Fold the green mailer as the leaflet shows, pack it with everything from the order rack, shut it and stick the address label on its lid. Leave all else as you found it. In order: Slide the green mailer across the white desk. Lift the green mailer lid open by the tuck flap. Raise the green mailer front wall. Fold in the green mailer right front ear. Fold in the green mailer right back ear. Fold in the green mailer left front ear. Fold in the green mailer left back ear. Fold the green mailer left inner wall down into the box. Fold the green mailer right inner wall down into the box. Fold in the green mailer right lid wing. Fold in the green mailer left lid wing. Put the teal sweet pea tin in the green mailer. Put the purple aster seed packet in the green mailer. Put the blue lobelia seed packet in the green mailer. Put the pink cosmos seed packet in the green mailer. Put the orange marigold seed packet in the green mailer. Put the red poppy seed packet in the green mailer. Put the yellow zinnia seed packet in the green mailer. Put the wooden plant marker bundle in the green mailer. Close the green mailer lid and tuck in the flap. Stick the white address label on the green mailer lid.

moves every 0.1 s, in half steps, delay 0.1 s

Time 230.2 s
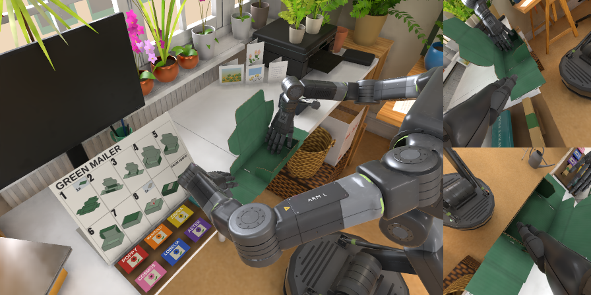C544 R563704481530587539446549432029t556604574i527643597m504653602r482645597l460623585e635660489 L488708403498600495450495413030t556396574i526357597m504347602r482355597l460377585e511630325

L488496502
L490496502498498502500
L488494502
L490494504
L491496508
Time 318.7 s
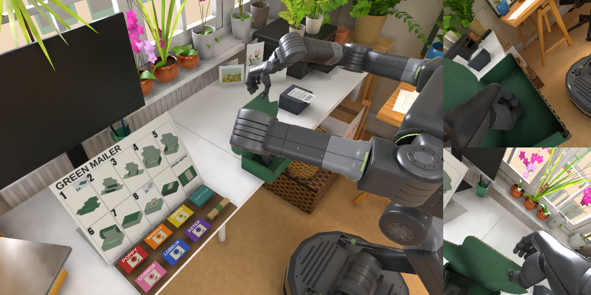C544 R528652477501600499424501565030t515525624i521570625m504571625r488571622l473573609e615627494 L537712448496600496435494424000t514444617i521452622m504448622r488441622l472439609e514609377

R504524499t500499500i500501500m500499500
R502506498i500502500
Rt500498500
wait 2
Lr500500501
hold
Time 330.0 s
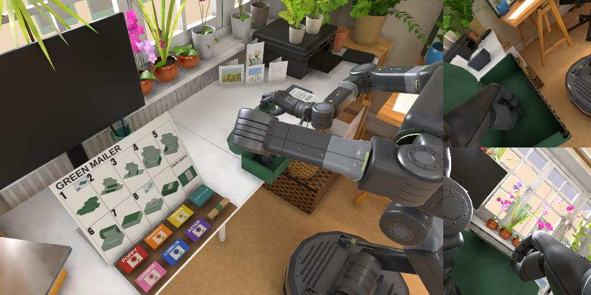C544 R534665472446571546446429546002t516542622i521558624m504559625r487557621l472558609e630648495 L537712448496600495435494424000t514444617i521452622m504448622r487441622l472439609e514610377

R496486503480500477500t502515494m500492497r500497499l500499500
R496480503475500470500t502516493i499490496e483468509
R498478500472500468500t502517493i499489496
R500476500472500466500t502518492m500492496r501497499l500499500
R498476500472500466500
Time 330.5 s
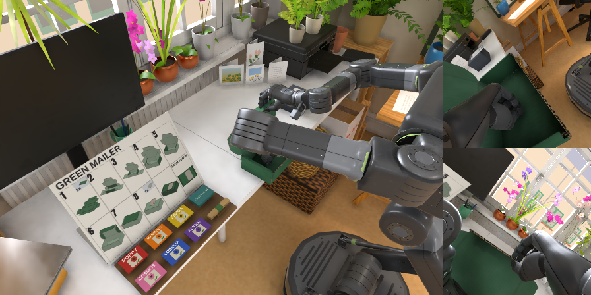C544 R534662472461586533434449556001t516542622i521557624m504559625r487557621l472557609e628643496 L537712448496600495435494424000t514444617i521452622m504448622r487441622l472439609e514610377

R496478503472500466500t502520491i500487495m500491496r501496499
R494480503472502466500t503521490
R495480505472502466500e473466496
R495482505472500468500t503523488i499486494m501491496r500496498l500499500
R495484505472500468500t503524488i498485494m501490496
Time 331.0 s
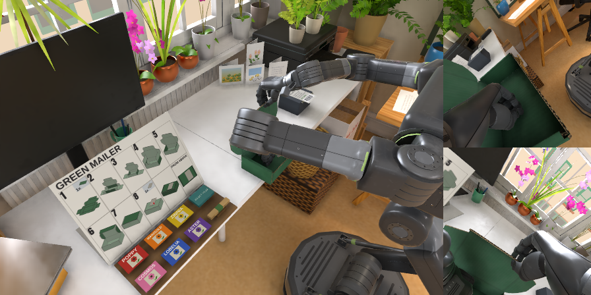C544 R534658473487598512425482564000t516542622i522557624m503558624r488556622l472556609e622636496 L537712448496600495435494424000t514444617i521452622m504448622r487441622l472439609e514609377

R495488505472500468500t503525488
R493490505472500468500t503526487i499484493m501490496
R493492505475502472500t504528485i500483492m501489495
R496494503483502481500
Rt504529484i499481492m501488495r501496498l500499500
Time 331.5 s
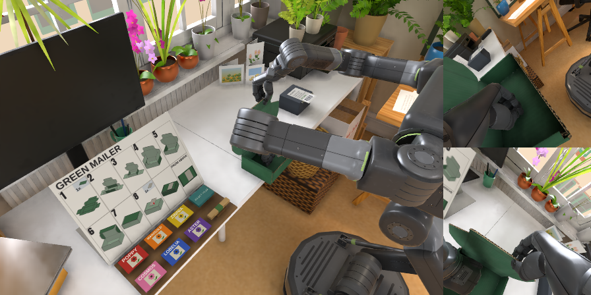C544 R533656473513599489425517564000t516543622i521556624m504557625r488556621l472555609e614630493 L537712448496600495435494424000t514444617i521452622m504448622r487441622l472439609e514609377

Rt504530483i499481491
Rt504531482m501488494
Rt503533480i492482491r500497499
Rt502528485i492483491m500491495r500498499
R498498498t501511496i497495498m499497499r500499500
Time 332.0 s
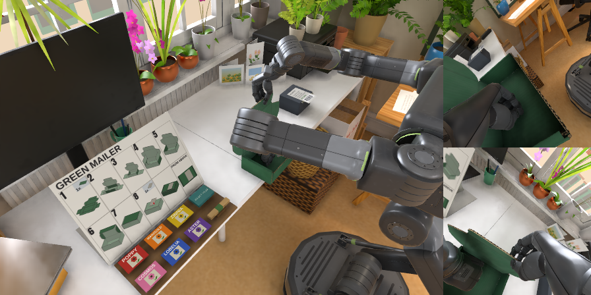C544 R533656473514598489425518564000t517542622i526555624m505556625r488555621l472554609e614630493 L537712448496600495435494424000t514444617i521452622m504448622r487441622l472439609e514609377

R498498500t501499500i502500500m499500500r500501500l500501500
R496498501t501498500i502501500m500501500l500502500
R498498502t500501500i501499500m501499500r500500499l500501500
R501490506500500512500t500501500i501500500m501500500r500501500l500501500
R508480511500500524500t500498500i500503500m500503500r500504500l500505500
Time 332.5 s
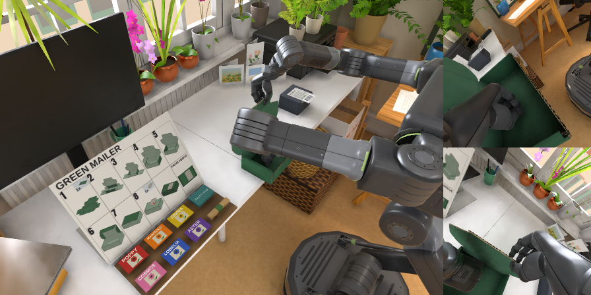C544 R532656474512599489425516564003t517538624i528556625m505557626r488556620l472556609e615630493 L537712448496600495435494424000t514444617i521452622m504448622r487441622l472439609e514609377

R518470525495502533500t499490500i498510500m499510499r500510501l500513500
R529466540487502535500t499494501i496506501m499503500r500503501l500506500e576518540
R540472558482502535500t499493501i496506501m499505500r500506501l501507500 Lr500498500
R546482567479502532500t499491500i498508500m500507500r500509500l501509500
R535490553484502523500t500486500i498514500m500514500r500515500l500512500
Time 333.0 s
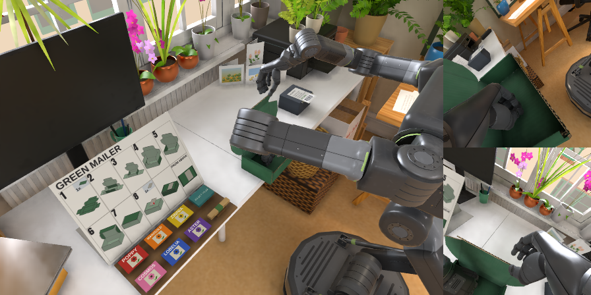C544 R538649484484597479423502564023t515528624i524566625m504566625r488567622l472569610e633636502 L537712448496600495435494424000t514444617i521452622m504448622r487440621l472439609e514610377

R517496528t500483500i498517500m500516500r500516500l500515500
R502498502t500482500i498517500m500517500r500517500l500517499
Lr500500501
Ri499505500
Rm500502500
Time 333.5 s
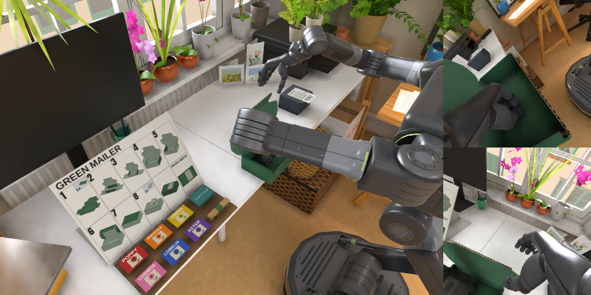C544 R540649487480595475424500565066t515506624i521588625m504587625r488588621l472590609e638637503 L537712448496600495435494424000t514444617i521452622m504448622r487440622l472439609e514610377

R500498498502500500500t500504500i500498500m500498500r500498500l500497501
R494500487510500498500t500505500i500499500m500499500r500495500l500496501
R485502472521500494500t500512500i500495500m500497500r500494500l500495500
R479504461527500493500t500503500i500496500m500496500r500497500l500496500 Lr500500501
R479506459529500493500t500504500i500494500m500493500r500494500l500495500
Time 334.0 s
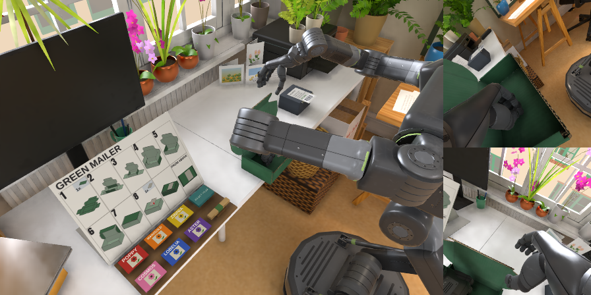C544 R538650484482597486424495564054t515515624i521584625m504584625r488583621l472584609e633636501 L537712448496600496435494424000t514444617i521452622m504448622r487440622l472439609e514610377

R482508462529502493500t500503500i500490500m500489500l500495500
R484514466529502493500t500506500i500494500m500489500r500494500l500494500 Lr500501501
R488522474527502493500t500510500i500491500m500489500r500491500l500490500
R492530479524502496500t500509500m500495500r500490500l500496500 L501512494r500501500
R496522488516502497500t500503500i500495500m500496500r500495500l500496500
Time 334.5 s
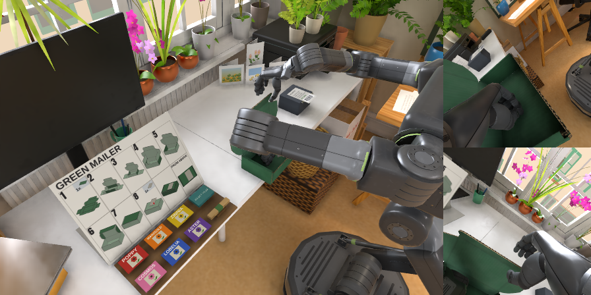C544 R534654477487599508424485563032t515524624i521572626m504569625r488571622l472573609e624635498 L537712448496600496435494424000t514444617i521452622m504448622r488441622l472439609e514610377

Rt500503500i500496500r500497500l500497500
Rt500506498i500496499m500497499
Rt500501500i500498500m500499500
Rt500503500i500495500m500496500r500495500l500495500
Rl500495500
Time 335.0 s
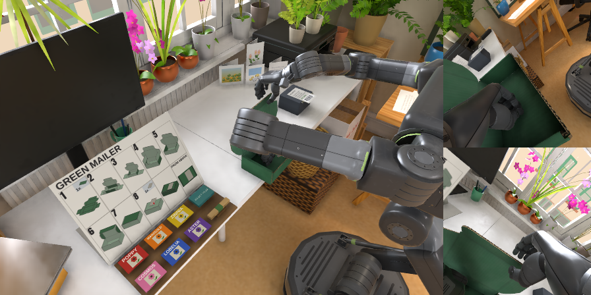C544 R534655477488599511424483563024t515527624i521567625m504567625r488568622l472570609e623636497 L537712448496600496435494424000t514444617i521452622m504448622r488441622l472439609e514610377

Rt500503500i500495500m500495500r500495500l500494500
Rt500503500i500495500m500495500r500495500l500495500
Rt500503500
Rt500503500
Ri500498500
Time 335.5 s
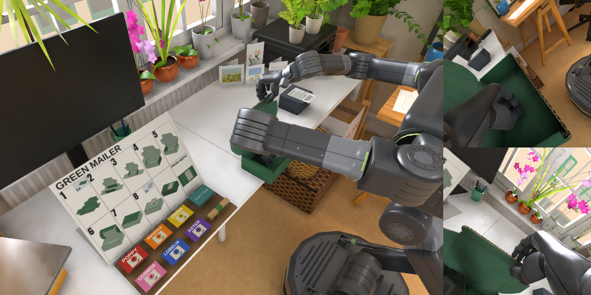C544 R534655477488599511424483563012t515532624i521560625m504559625r488560622l472562609e623636497 L537712448496600496435494424000t514444617i521452622m504448622r488441622l472439609e514609377

Rt501511497i500494498m500497499 Lr500499500
Rt499500500i500500499m499500500
Rt500506499i500497499m500498500r499494500l500494500
Rt501511496i499494498m500497499
Rt503522491i499488496m501494498r500495500l501495500
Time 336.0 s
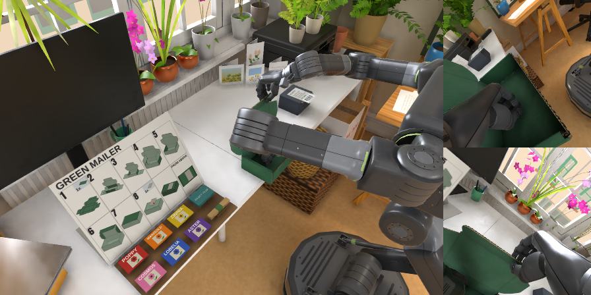C544 R534656477488599511424483563001t516540623i521555624m504557625r487556622l472557610e623636497 L537712448496600495435494424000t514444617i521452622m504448622r488441621l472439609e514609377

Rt502521490i499488495m500494497r500497500l501497500
R502500498500500502500t502519491i500488495r501495498
R504504497510500511500i500487495m500495498r501494498e511502504
R507508495518500521500t502519491i499487495l500499500
R509514492525500530500m501495498r501495498
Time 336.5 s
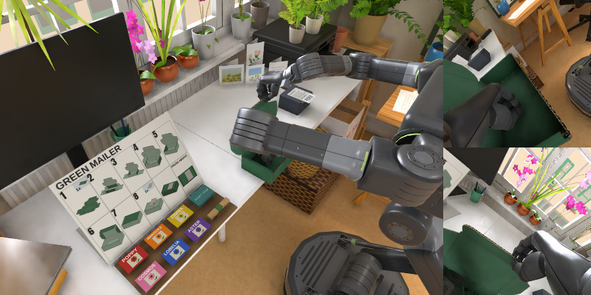C544 R534656477484598515425478562000t516541622i522554624m504555624r487554622l473555610e624636497 L537712448496600495435494424000t514444617i521452622m504448622r488441621l472439609e514609377

R507518493528500532500
R506520497528502532500
R504522497528502532500
R504524497526500532500e524532496
R504526499525500530500
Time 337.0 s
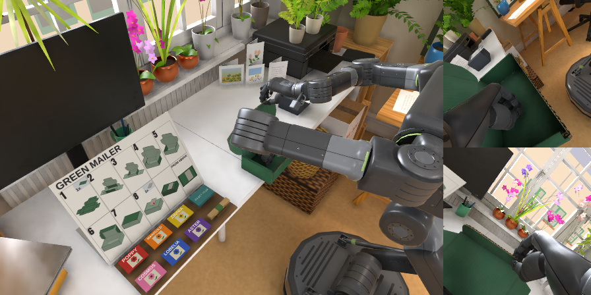C544 R535659477459584535435446554000t516541622i520554624m505555624r488554622l473554610e630642498 L537712448496600495435494424000t514444617i521452622m504448622r488441622l472439609e514610377

R502526500523500527500 Lr500500501
R500528500520502525500
R500526500518502521500
R504526497515500518500i500486494m500494498l500499500
R504520497
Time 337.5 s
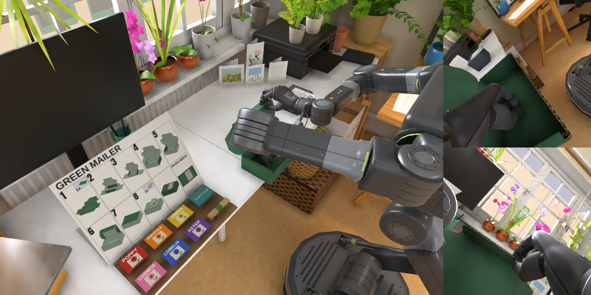C544 R534663477442565549450424541000t516541622i520554624m505555624r488554622l472554610e635651495 L537712448496600496435494424000t514444617i521452622m504448622r488441622l472439609e514610377

Rt502516494i500489496m500495499r500496498 Lr500500499
R504500497493502493500t500506498i499496499m500498499r500499499e496492503 Lr500500499
R509492492488502486500t500501500i499500500m500500499r500501500l500501500 Lr499500500
R511484492482500479500t500500499i499501499m500501499l500502500 Lr500500501
R511482492480500475500t500502499i500499500m500499500r500499500l500501500
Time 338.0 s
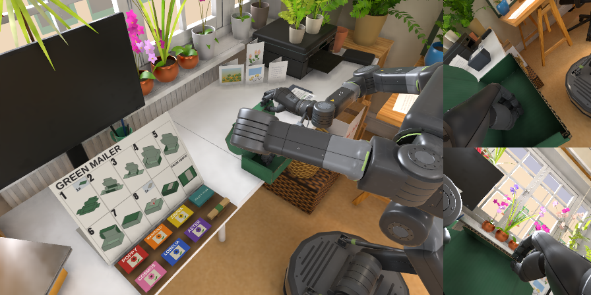C544 R536663476446570546446429545001t516539623i520556625m504556624r487555622l472554610e634649496 L537712448496600495435494424000t514444617i521452622m504448622r487441622l472439609e514610378

R511482492477500473500t500501499i500499500m501500500r501500500l500501500
R511484492477500473500t500498500i500502500m500503500r500503500l500503500e483474507
R516484497475500472500t499490500i500510499m500511500r500509500l500511500
R521484505477500471500t499481501i500518499m499517500r500514499l500520500 Lr500499500
R517488505483500481500t500481501i500523499m500518500r500515500
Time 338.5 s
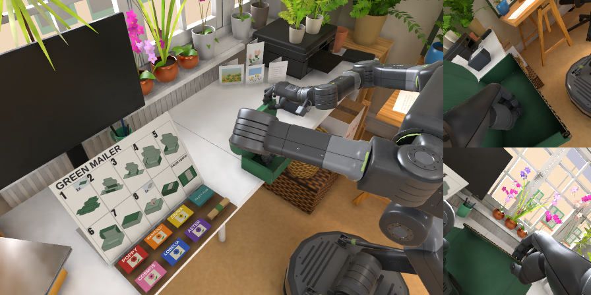C544 R540660474464588531433452556021t515530623i520566624m505567624r488564622l472566610e632644498 L537712448496600495435494424000t514444617i521452622m504448622r487441622l472439609e514610377

R509492503492500491500i500514501m500511501r500512500l501511500
Rt500494501i501504501m500504501r500508500l500507499
Ri501498501
Ri500497500
R505498507494498501500t500499500i500500501m500502500r500502500l500503500
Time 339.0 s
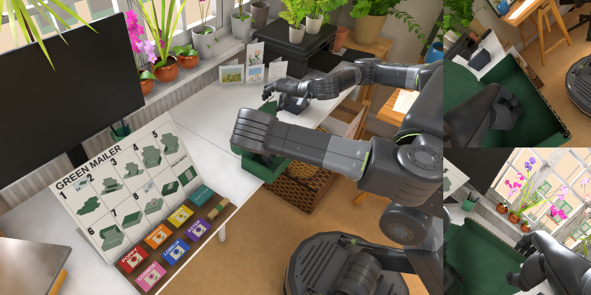C544 R541659475467590528431457558046t515516624i521578625m504577625r488577621l472579609e632643499 L537712448496600495435494424000t514444617i521452622m504448622r488441621l472439609e514610377

R514496526485496505500t500499500i500501500r500502500
R526492544473492507500t500497500i500503500m500503500r500503500l500503500
R531490554467490508500i500502500
R531490554467490508500t500497500i500503500m500503500r500503500l500503500e594482527
R531490550467490508500
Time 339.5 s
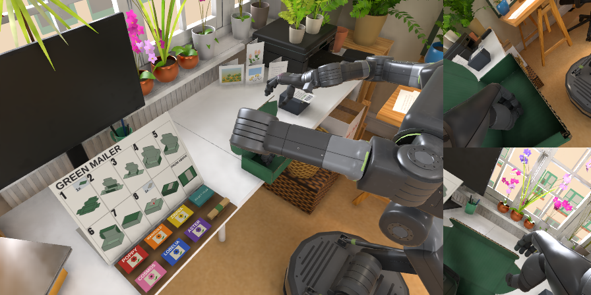C544 R545658482463592510429465561051t515514624i521580625m504580625r488580621l472583609e644642503 L537712448496600495435494424000t514444617i521452622m504448622r488441621l472439609e514610377

R526492548467492509500t500497500i500502500m500502500r500503500l500502500
R522496545467492508500t500498500
R508502545467492508500t500499500r500501500
R491508542467494508500
R478514538465496508500t500501500i500499500m500499500r500499500l500499500
